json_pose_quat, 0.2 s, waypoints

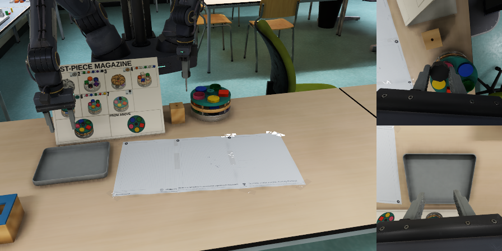R 553 -320 172, 0 0 -100, 1 -100 0, 55. L 327 138 206, 0 0 -100, -93 38 0, 34. Base. Camera 1516 -111 722, -83 17 -53, 22 97 -3
{"right": {"position": [0.553, -0.320, 0.172], "rotation": [0.002, -1.000, -0.005, 0.001], "gripper": 0.055}, "left": {"position": [0.327, 0.138, 0.206], "rotation": [0.000, 0.559, -0.829, 0.002], "gripper": 0.034}, "base": [0.000, 0.000, 0.000]}

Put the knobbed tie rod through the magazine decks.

{"right": {"rotation": [0.001, -1.000, -0.005, 0.001]}, "left": {"position": [0.322, 0.169, 0.206], "rotation": [0.000, 0.559, -0.829, 0.000], "gripper": 0.026}}
